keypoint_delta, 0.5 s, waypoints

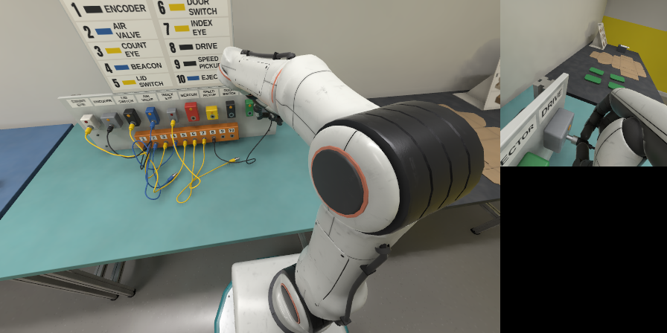R 79 417 625, -6 93 36, 99 0 16, 0, tips 24 51 154, 26 79 157, 9 64 89, -14 61 79, -31 60 72. Base. Head -8 49. Camera 1410, 0 75 66, 100 0 0

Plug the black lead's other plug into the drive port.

R500500502496499499504499501t500504498i500496498m500500500r500500500l500500500 B500501500 E501500
